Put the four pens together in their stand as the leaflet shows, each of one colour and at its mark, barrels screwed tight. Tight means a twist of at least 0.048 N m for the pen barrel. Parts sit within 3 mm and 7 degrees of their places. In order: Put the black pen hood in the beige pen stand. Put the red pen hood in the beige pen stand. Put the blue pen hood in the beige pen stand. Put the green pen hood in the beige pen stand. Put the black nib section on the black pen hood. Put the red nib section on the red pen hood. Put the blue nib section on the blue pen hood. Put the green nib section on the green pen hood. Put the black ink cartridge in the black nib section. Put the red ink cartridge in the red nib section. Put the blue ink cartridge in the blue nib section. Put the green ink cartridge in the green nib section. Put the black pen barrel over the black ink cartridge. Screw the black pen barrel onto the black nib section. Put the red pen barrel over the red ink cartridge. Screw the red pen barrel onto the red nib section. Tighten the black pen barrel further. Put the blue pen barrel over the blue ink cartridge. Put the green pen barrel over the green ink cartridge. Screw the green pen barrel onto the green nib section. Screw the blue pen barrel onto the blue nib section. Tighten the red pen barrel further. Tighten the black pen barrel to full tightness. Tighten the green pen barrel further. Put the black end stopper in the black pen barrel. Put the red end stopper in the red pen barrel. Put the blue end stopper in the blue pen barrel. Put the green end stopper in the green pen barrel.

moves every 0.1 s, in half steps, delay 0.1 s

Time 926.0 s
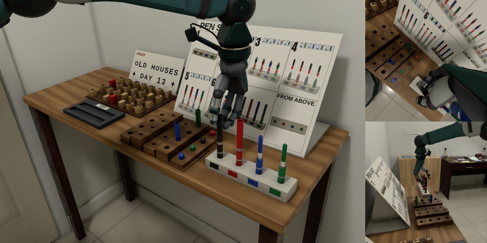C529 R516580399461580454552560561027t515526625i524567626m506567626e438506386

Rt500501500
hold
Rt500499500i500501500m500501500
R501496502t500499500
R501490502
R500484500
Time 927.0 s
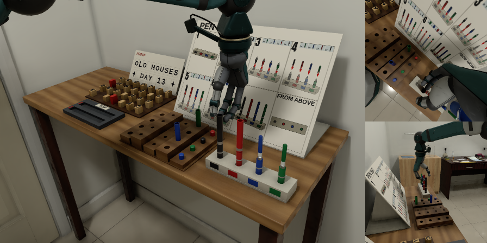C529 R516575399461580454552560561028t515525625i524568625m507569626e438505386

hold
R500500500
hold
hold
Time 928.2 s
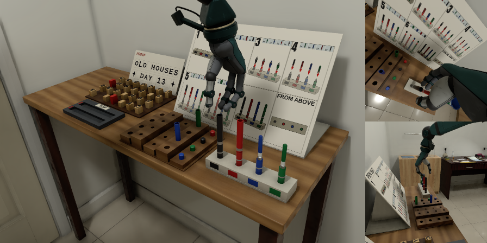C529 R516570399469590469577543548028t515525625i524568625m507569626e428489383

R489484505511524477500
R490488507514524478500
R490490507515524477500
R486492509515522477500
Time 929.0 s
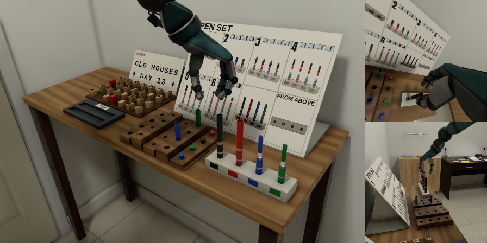C529 R512566404495600496597506523028t515525625i524568625m507569626e411472381

hold
hold
hold
hold
hold
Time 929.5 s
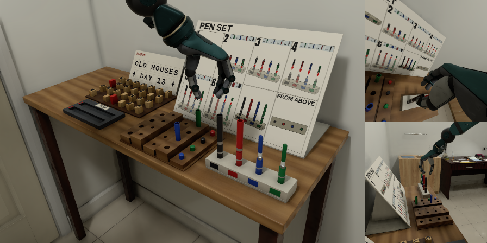C529 R511566405498600500598502519028t515525625i524568625m507569626e409470380

Rt500496501i499506501m499496497
Rt500485502i497518502m499483486
Rt500472501i495528501m499475467
Rt500469497i495529497m500482462
Rt500478496i494519496m501493467
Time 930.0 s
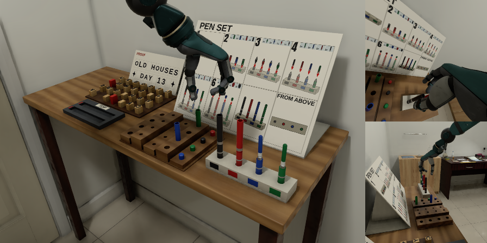C529 R511566405498600500598502520043t515510627i521587628m505550609e409470380

Rm501498484
Rt500496499m501499494
Rm500500496
Rm500501497
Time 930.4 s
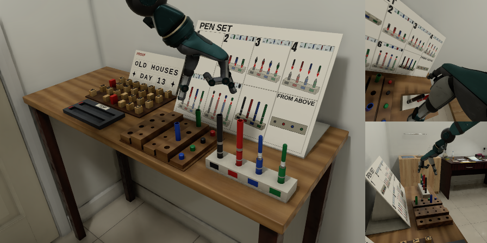C529 R511566405498600500598502520070t515489623i516605624m506543577e409470380

R497500504t500510501i499495501
R481500516500496500500t500511501i499488501
R461498530500492500500t500514501i500487501
R445496542500490500500t500512500i500491499
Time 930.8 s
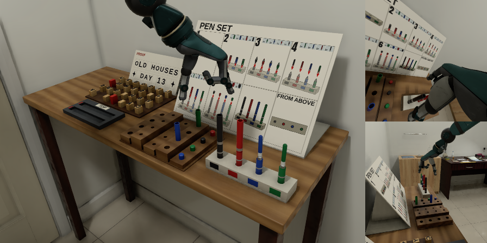C529 R509566407498600500598502521056t515498624i515595626m506543575e406468381

R437502549500488500500t500512500i500491499
R437524549500488500500t500512500i500489500
R441546544500488500500t500512500i500487500
R458560532500492500500t500510500i500488500
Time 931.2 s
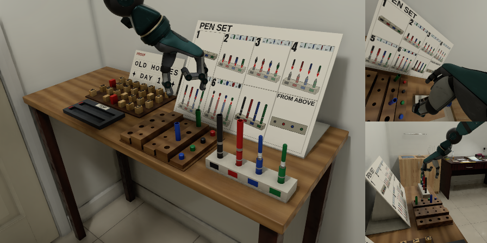C529 R498567414499600499596501528038t515511624i515584625m506543574e401466382

R478564519500496500500t500509500i500490500
R492556511t500507500i500495500
R498546505502500499500t500502500i500496500
R499532503i500498500
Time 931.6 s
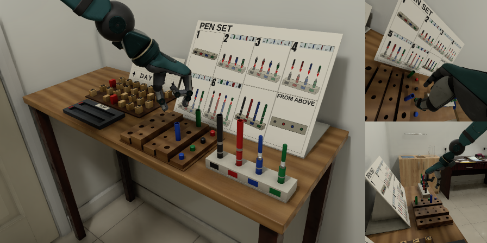C529 R492580419499600499595501532020t515522625i515571625m506543574e404468385

R500524500t501504499i501494499m500500499
R500516500t500501500i500499500m500501500
R500512500499500498500t500501500m500500501
R500510500m500500501
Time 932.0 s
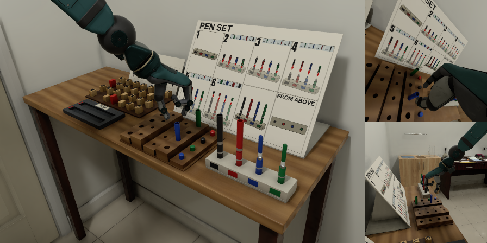C529 R492585419499600500595501532016t515525624i516567625m506544574e407470386

R500510500
R500508500500500500500
R500506500
R500504500
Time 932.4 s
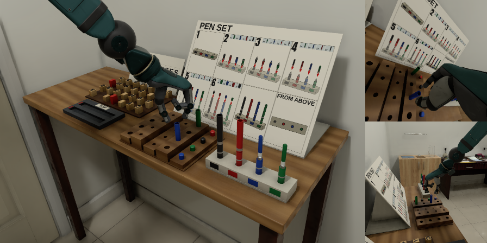C529 R492587419500600500595500532017t515524624i515569625m506544575e408471387

hold
hold
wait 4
R500504500t500503500i500497500m500500499
R500510500t501507499i501493499m500500498
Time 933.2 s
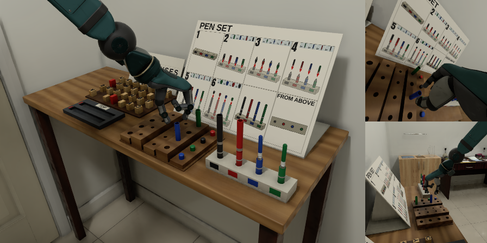C529 R492588419500600500595500532017t515524624i515569625m506544575e408471387

R501514502t500503499i500497499m500500499
R501516502t499500500i500501500m500500501
R503518501t499498501i499503501m500500501
R502518499
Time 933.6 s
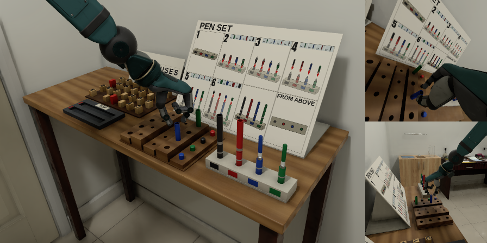C529 R492590419500600500595500532011t515528624i516565625m506543574e410472387

R499516498
R499516498
R500514500
R500512500
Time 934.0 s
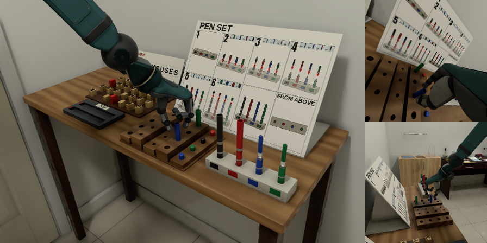C529 R492594419500600500595500532014t515527625i515567626m506543574e413474388

R500506500
hold
hold
Rt500507500i500494500
hold
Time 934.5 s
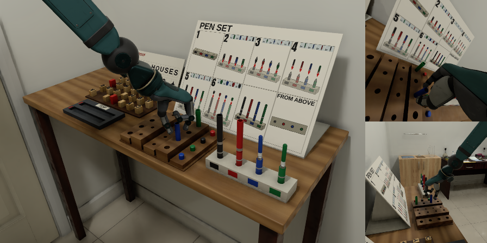C529 R492595419500600500595500532014t515527625i515567626m506543574e413475388

Rt500507500i500493500
Rt500506500i501493500
Rt500506500i501493500
Rt501503499i501496499
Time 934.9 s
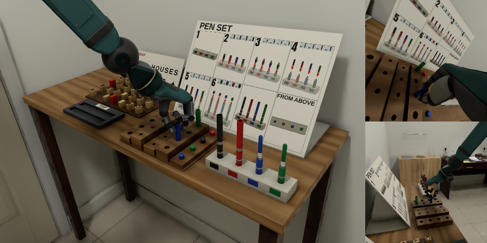C529 R492595419500600500595500532002t515534625i515560626m506543574e413475388

Rt501507497i501492497m500500499
Rt501512495i502488495m500500497
Rt501514495i502487495
Rt501515495i502487495m500500497
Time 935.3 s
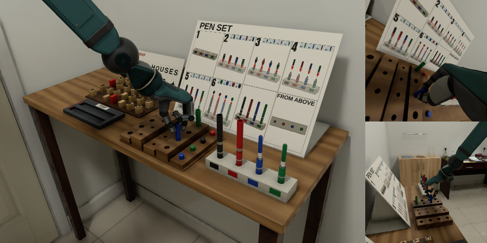C529 R492595419500600500595500532001t515535624i516558626m506544573e413475388

Rm500500497
Rm500500497
hold
R500498500m500500497
R500496500
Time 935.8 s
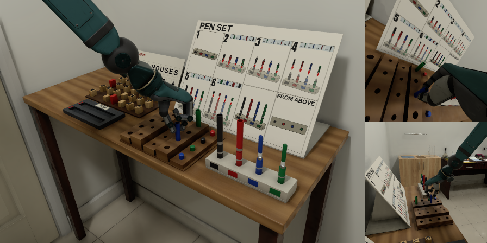C529 R492595419500600500595500532000t515535624i516558625m507544569e413475388

R500492500
R500488500m500500497
R500484500
R500480500
